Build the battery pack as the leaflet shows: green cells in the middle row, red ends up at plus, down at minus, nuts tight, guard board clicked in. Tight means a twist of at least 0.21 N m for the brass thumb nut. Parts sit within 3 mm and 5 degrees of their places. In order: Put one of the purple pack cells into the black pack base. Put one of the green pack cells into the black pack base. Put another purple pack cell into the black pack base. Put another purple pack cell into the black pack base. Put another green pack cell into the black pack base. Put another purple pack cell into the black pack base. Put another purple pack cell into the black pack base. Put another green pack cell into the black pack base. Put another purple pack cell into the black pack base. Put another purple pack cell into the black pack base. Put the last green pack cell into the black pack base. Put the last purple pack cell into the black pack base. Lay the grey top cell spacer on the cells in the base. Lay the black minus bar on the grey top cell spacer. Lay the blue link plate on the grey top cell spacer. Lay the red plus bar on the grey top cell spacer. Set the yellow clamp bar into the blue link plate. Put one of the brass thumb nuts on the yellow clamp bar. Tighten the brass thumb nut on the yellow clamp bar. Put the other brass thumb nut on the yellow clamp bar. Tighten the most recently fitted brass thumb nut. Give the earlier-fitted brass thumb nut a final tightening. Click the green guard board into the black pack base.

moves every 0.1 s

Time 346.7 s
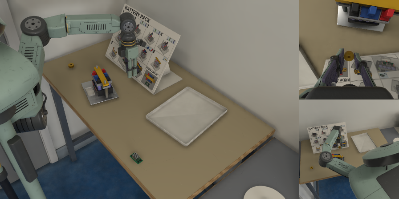C541 R478706534500600500444500583028e390643511

R485467488500462500500e484489494
R482477487500456501500e483497496
R482488487499454501500e483498496
R482496486499453500500e481499496
R482499486499453500500e481503497
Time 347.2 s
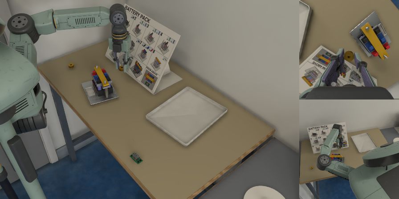C541 R469695527500600500402500519028e380640508

R481500486500453500500e481500495
R482500487499454501500e482503496
R482499487499455500500e482500494
R481500486500454500500e481496492
R481500486500454500500e481501493
